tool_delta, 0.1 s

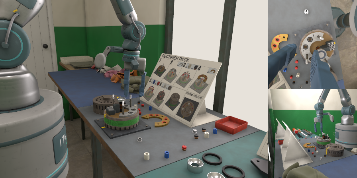R -22 254 837, -8 100 0, -99 -8 8, 43. Camera 399, 0 27 96, 100 0 0

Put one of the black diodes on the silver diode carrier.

R503494495501499501500
